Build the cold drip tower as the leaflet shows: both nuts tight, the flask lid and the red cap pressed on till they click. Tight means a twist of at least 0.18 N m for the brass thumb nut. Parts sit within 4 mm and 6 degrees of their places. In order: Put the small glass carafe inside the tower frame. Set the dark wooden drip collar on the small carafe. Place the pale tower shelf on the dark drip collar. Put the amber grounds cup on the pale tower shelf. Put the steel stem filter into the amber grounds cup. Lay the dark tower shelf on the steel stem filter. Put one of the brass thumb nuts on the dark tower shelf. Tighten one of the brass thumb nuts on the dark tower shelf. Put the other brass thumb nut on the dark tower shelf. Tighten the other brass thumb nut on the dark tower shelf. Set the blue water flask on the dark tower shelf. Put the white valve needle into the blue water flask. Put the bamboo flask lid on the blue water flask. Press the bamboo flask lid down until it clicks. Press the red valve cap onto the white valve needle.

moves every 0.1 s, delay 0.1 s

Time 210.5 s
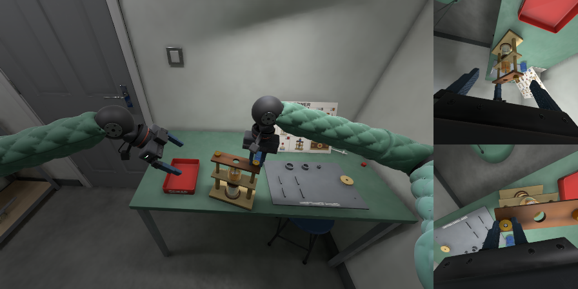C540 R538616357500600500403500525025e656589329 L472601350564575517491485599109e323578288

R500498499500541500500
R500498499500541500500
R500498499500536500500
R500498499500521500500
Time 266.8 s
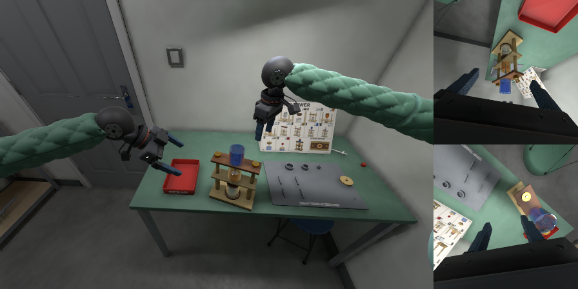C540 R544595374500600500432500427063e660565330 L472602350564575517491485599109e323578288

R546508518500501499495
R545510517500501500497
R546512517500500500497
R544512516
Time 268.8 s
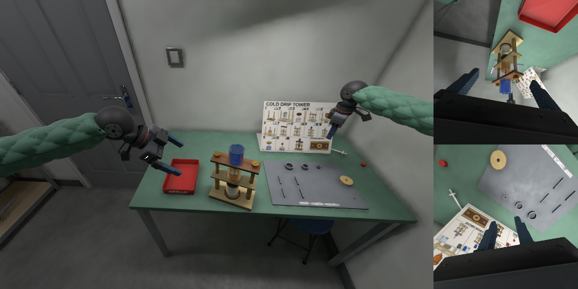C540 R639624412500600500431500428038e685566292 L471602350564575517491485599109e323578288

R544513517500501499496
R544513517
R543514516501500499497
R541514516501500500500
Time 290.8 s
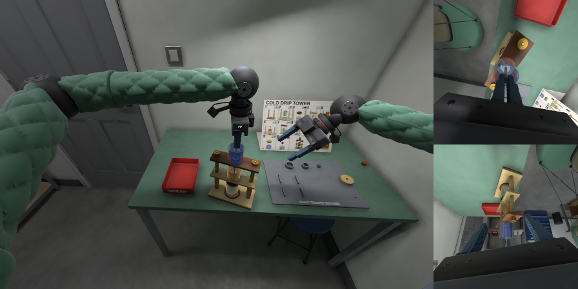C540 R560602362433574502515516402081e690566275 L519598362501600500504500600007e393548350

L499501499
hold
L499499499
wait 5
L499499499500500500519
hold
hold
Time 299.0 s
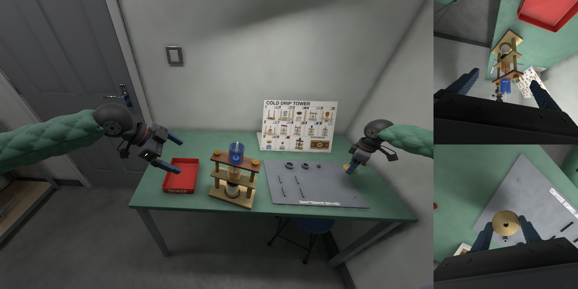C540 R655648381500600500432500427056e693561264 L471600350564575517492484598110e322575288

R468460495
R468459495
R467460495
R466462495
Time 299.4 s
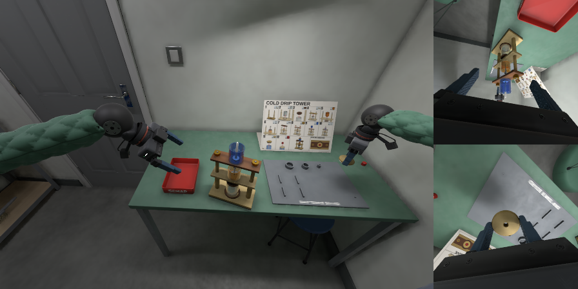C540 R642632380500600500432500427056e694560264 L471600350564575517492484598110e322575289

R464465494
R460466494e496510521
R459469494
R457472494
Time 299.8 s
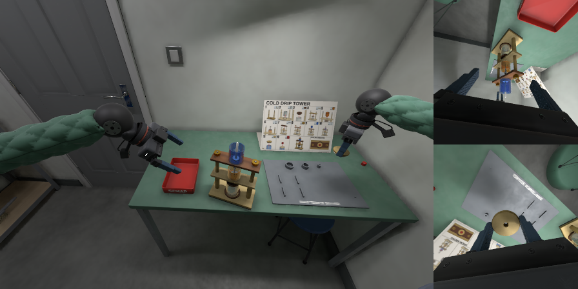C540 R629619378500600500432500427056e693562269 L471600350564575517492484598110e322575289

R454476493
R455479494
R453481494
R452483493e486516537
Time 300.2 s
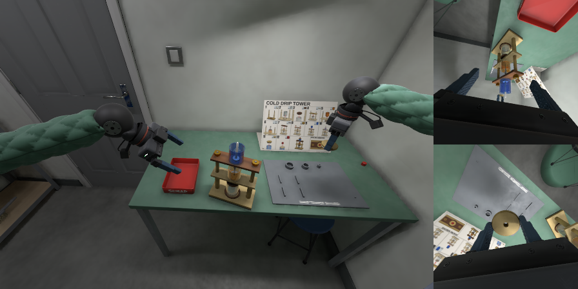C540 R610608376500600500432500427056e690566278 L471600350564575517492484598110e323575289

R452485493
R450484493
R451485493
R452485492
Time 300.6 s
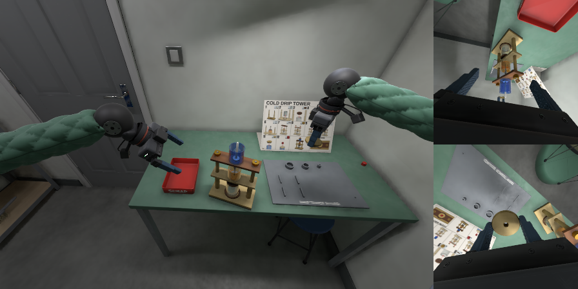C540 R590602373500600500432500427056e684572292 L471600350564575517492484598110e323575289

R452484492
R451484492e471509546
R451484492e473495544
R452485492e476482540
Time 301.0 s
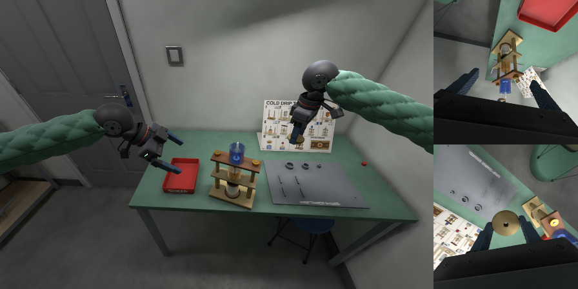C540 R571596371500600500432500427056e675577309 L471600350564575517492484598110e323575288

R452485492e473476540
R452484493e471478540
R453485493e470476538
R456486493e470480535
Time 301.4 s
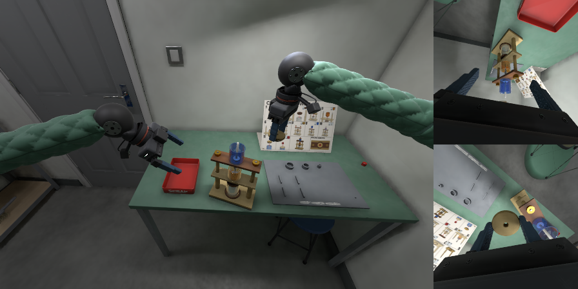C540 R551590368501600500432500427056e665568324 L472600350564575517492484598110e323575288

R459486493e468484533
R464489493e472484528 Le501500502
R469491494e475484524
R474494495e478489519
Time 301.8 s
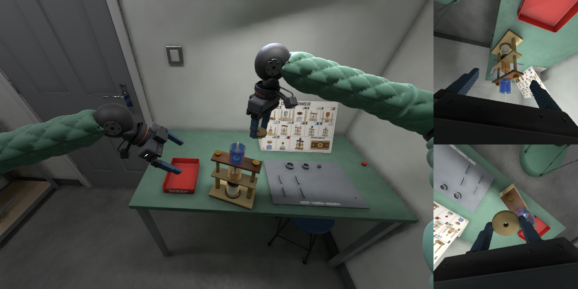C540 R535586365501600500432500427056e654560337 L472600350564575517492484598110e323575288

R478497496
R481501496
R484504497
R487508497
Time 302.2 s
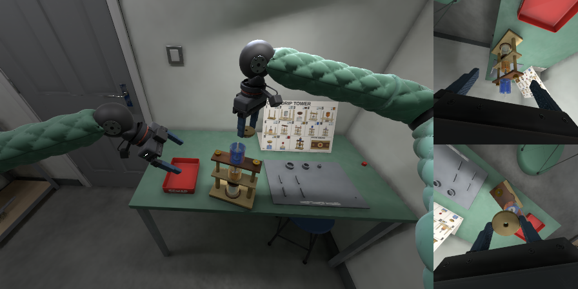C540 R525585364500600500432500427056e646556343 L472600350564575517492484598110e323574288

R490511497
R493510498
R496507498
R498503498
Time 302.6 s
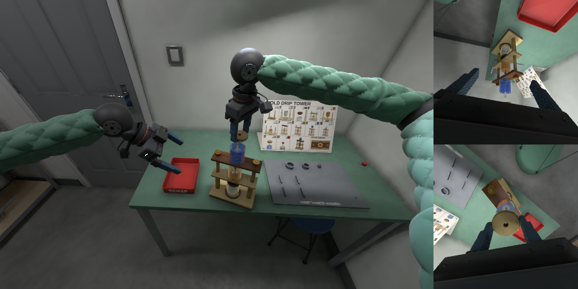C540 R520589363500600500432500427056e643558346 L472600350564575517492484598110e323574288

hold
R500498499
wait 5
R502499499
hold
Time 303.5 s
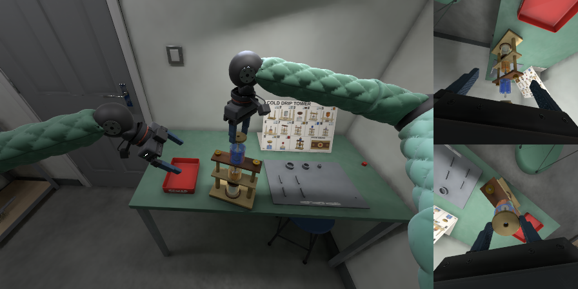C540 R520590363500600500432500427056e642559347 L472600350564575517492484598110e323574288

hold
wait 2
R501500499
R501501499
R501502499
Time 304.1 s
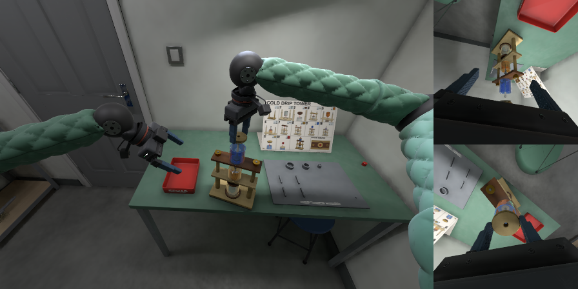C540 R520590363500600500432500427056e642559346 L472600350564575517492484598110e323574288

R501502499
R502501499
R502501499
R501501499
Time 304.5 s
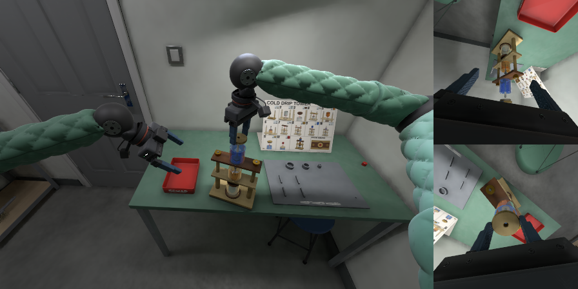C540 R520592363500600500432500427056e643560346 L472600350564575517492484598110e323574288

R500502498
R500501498
R500501499
R501501499
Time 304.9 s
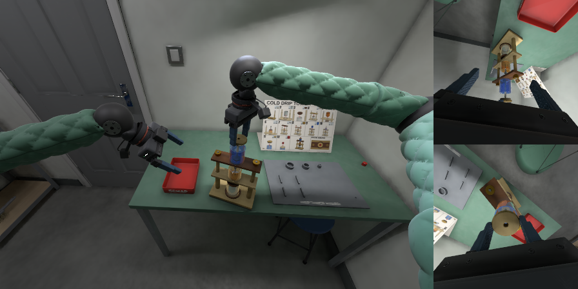C540 R520593363500600500432500427056e643560346 L472600350564575517492484598110e323574288

R501502499
R501502499
R501502499
R501502499
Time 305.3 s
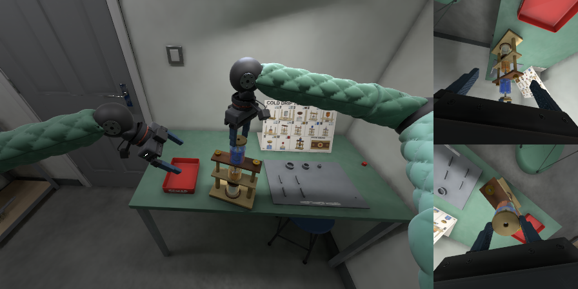C540 R520594363500600500432500427056e643561346 L472600350564575517492484598110e323574288

R501503499
R500504499
R500503498
R501503499
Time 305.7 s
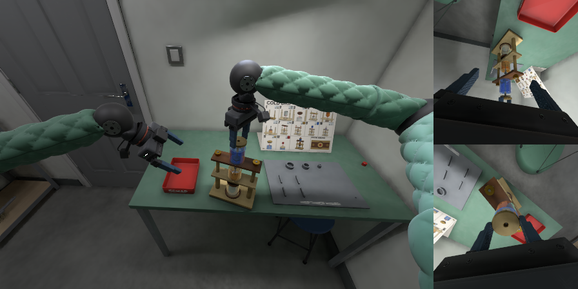C540 R520595363500600500432500427056e643562346 L472600350564575517492484598110e323574288

R501503499
R501503499
R500502499
R500501499
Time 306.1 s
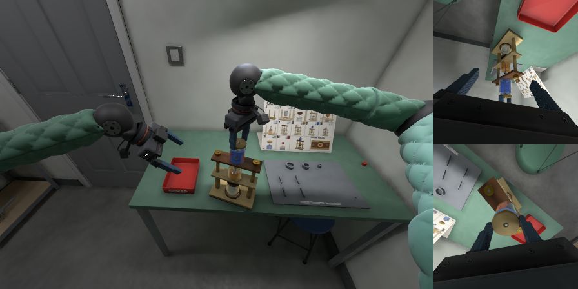C540 R520597363500600500432500427056e643563346 L472600350564575517492484598110e323574288

R500501499
hold
R501500499
R501500499
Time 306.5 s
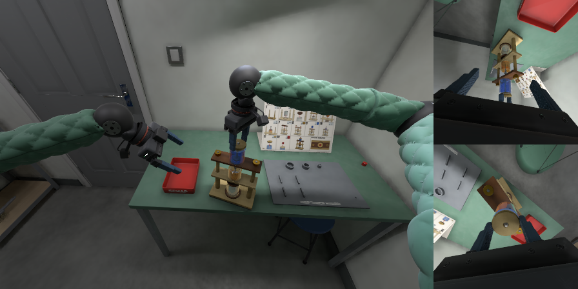C540 R520598363500600500432500427056e643563346 L472600350564575517492484598110e323574288

R501501498
hold
R500500499
R500500500
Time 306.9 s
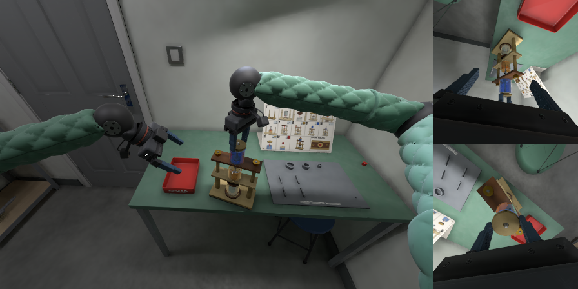C540 R520599363500600500432500427056e644564345 L472600350564575517492484598110e323574288

R501501499
hold
R501500499
R500500499
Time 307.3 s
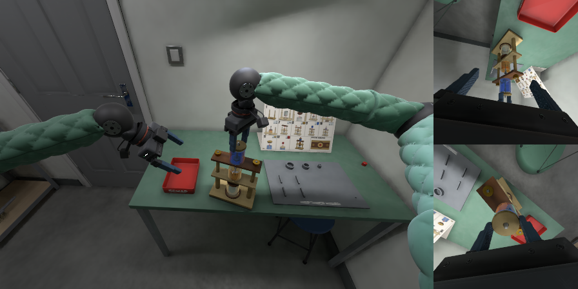C540 R520600363500600500432500427056e644564345 L472600350564575517492484598110e323574288

R500501499
hold
R501501499
hold
R501499499
hold
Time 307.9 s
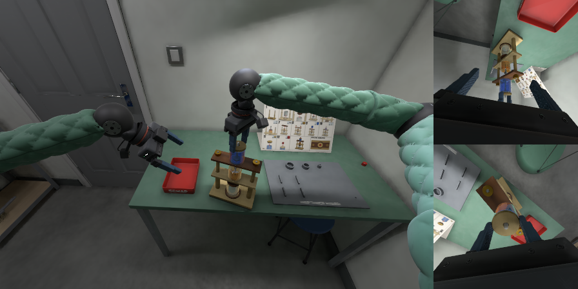C540 R520600363500600500432500427056e644564345 L472600350564575517492484598110e323574288

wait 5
R501501499
R501504499
R501506499
R501507499
hold
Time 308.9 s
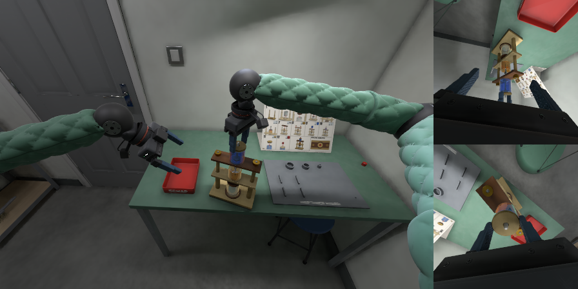C540 R520600364500600500432500427056e644565346 L472600350564575517492484598110e323575289

R501507500
hold
R501508500
hold
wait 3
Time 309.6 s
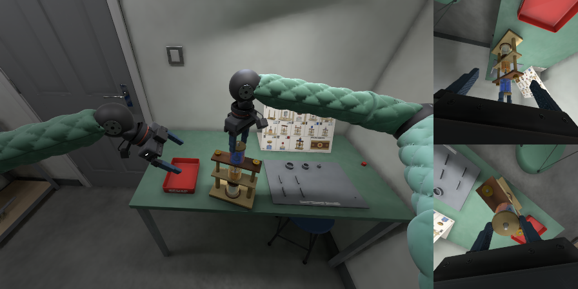C540 R520600364500600500432500427056e643565346 L472600351564575517492484598110e323575289

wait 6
R501502499
R501503500
hold
R501501499
R501499499
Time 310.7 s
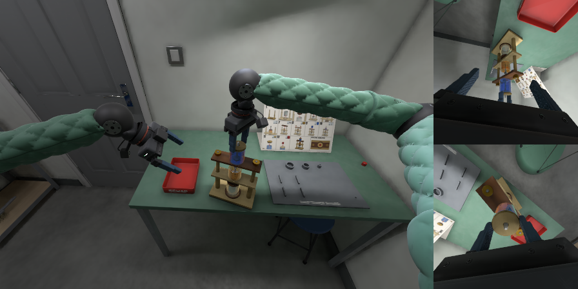C540 R520600364500600499432500427056e643565346 L472600350564575517492484598110e323575289

R501498499
R501497499
hold
hold
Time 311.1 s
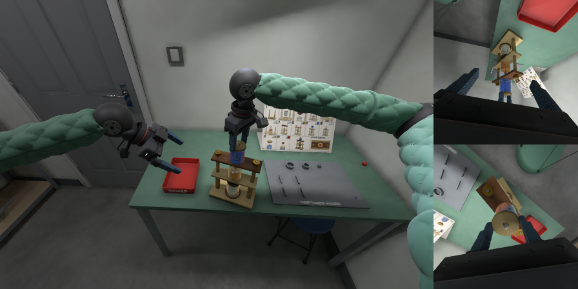C540 R520600363500600500432500427056e643564345 L472600350564575517492484598110e323574288

hold
hold
R501497499
R501495499
R500494499
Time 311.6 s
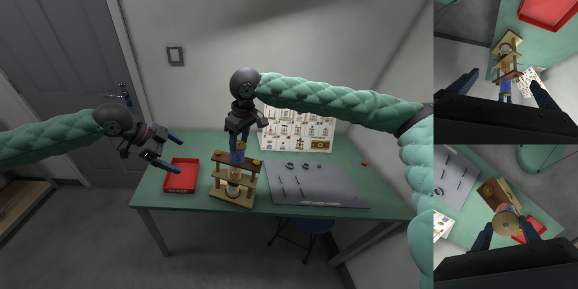C540 R520599363500600500432500427056e644564345 L472600350564575517492484598110e323574288

R500494499
R500494499
R501494499
R501494498
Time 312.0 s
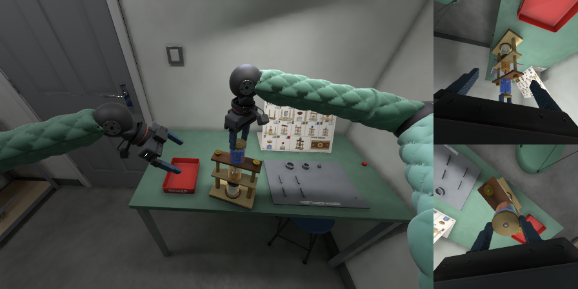C540 R520597364500600500432500427056e643563346 L472600350564575517492484598110e323574288

R501494498
hold
hold
hold
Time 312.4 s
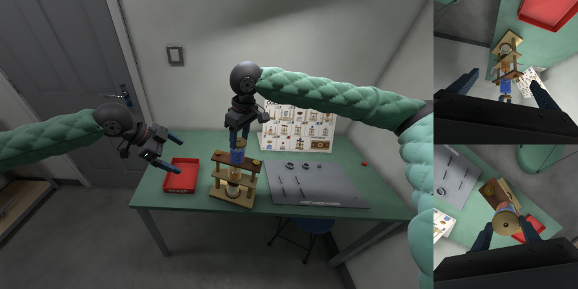C540 R520596363500600500432500427056e643563346 L472600350564575517492484598110e323574288

R500499499
R500501499
R500502499
R501503499
R501503499
R501503498
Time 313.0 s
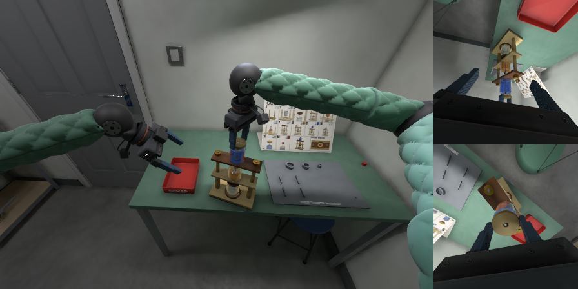C540 R520597363500600500432500427056e643563346 L472600350564575517492484598110e323574288

R501502498
R501501499
R500501499
R500501499
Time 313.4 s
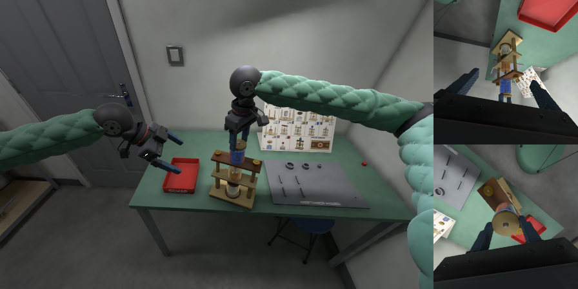C540 R520598363500600500432500427056e643564345 L472600350564575517492484598110e323574288

R500501499
R501501499
hold
R501500499
